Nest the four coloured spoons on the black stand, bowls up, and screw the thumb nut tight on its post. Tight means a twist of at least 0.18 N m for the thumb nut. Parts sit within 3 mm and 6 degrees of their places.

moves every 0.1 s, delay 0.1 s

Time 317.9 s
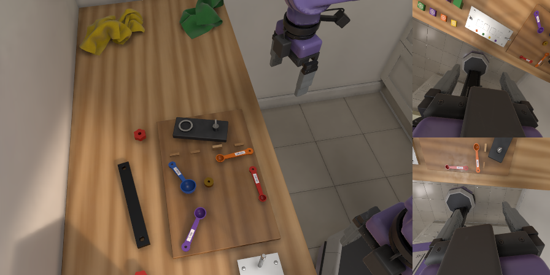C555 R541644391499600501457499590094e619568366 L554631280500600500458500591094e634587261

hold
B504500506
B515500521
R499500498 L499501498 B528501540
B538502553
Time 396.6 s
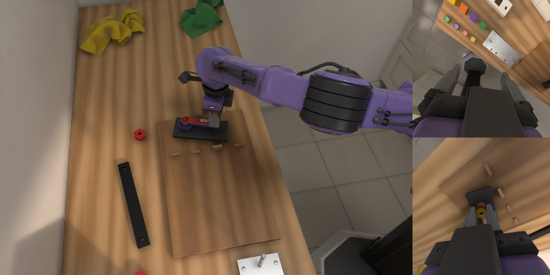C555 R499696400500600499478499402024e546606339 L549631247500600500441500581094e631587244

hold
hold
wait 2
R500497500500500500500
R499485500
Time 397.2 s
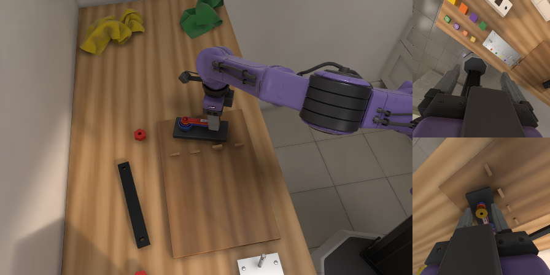C555 R500696400500600499478499402045e546606339 L549631247500600500441500581094e631587244

R499470499
R504456497
R512448494e521475488
R523447488e527474480
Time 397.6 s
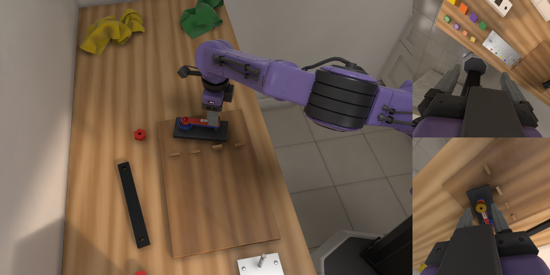C555 R499690400500600499478499402045e548602339 L549631247500600500441500581094e631587244

R532450483
R535458482
R532467484
R522480489
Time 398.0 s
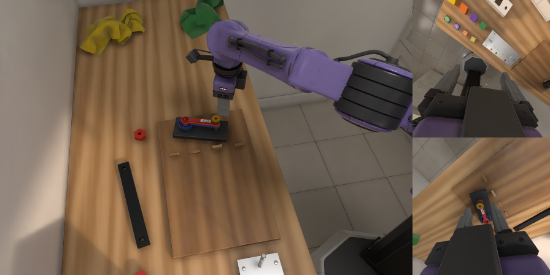C555 R507674395500600499478499402045e557594332 L549631247500600500441500581094e631587244

R512490494
R505497498
hold
hold
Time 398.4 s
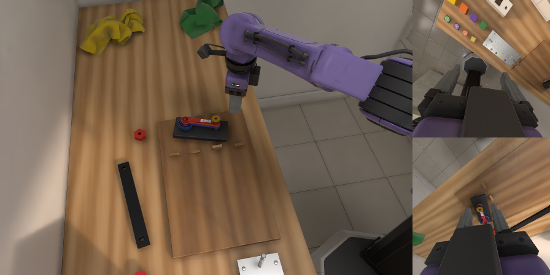C555 R513669393500600499478499402045e562591329 L549631247500600500441500581094e631587244

hold
hold
hold
hold
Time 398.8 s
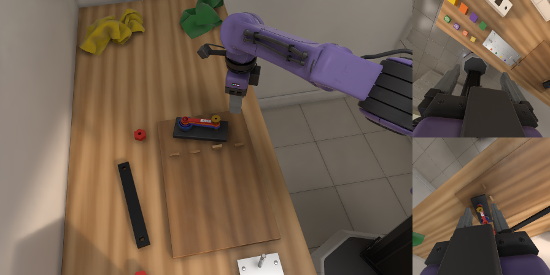C555 R513669393500600499478499402045e562591329 L549631247500600500441500581094e631587244

hold
hold
hold
hold
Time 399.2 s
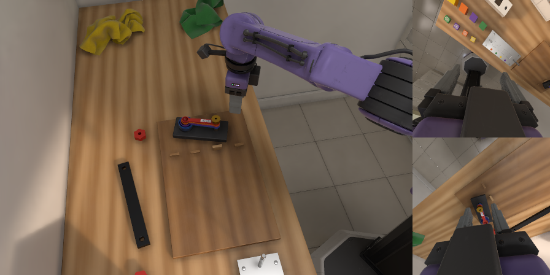C555 R513669393500600499478499402045e562591329 L549631247500600500441500581094e631587244

hold
hold
hold
hold
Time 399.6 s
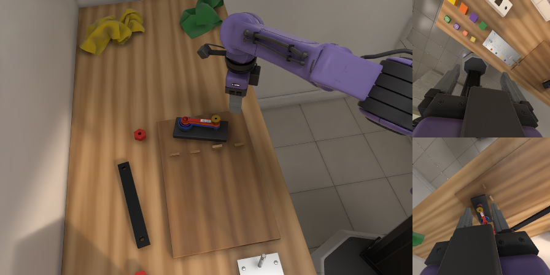C555 R513669393500600499478499402045e562591329 L549631247500600500441500581094e631587244

done
